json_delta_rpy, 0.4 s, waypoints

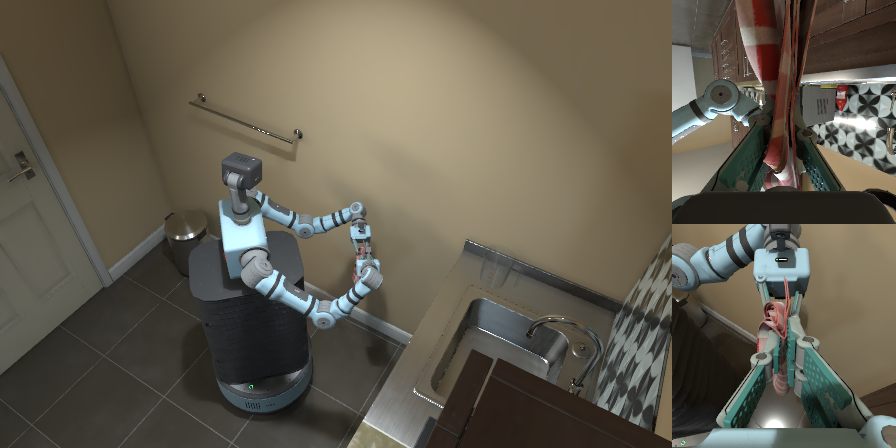R 459 -152 1004, 15 85 -51, 98 -18 -2, 5. L 461 -121 953, -17 -94 -29, 98 -17 0, 6. Camera 39 -1401 2523, 17 68 -71, 97 -23 0

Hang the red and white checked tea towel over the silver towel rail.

{"right": {"position": {"x": -5.4, "y": -14.1, "z": 7.6}, "grip": 0.39}, "left": {"position": {"x": 3.1, "y": 5.0, "z": -1.1}, "rotation": {"roll": 1.5, "pitch": -3.0, "yaw": -2.0}, "grip": 0.04}}
